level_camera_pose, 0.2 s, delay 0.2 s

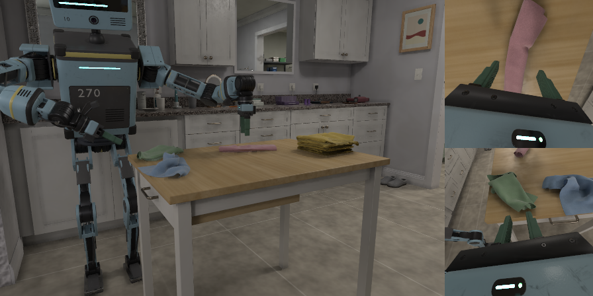R -403 177 1128, 77 53 37, 50 -11 -86, 30. L 97 170 1306, 0 100 0, -13 0 99, 79. Base. Camera 1017, 0 18 98, 100 1 0
R399544532577553537550489414030 L524542576500600500487500599079 B500500500

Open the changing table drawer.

R401546530579551534554468422030 L524543577
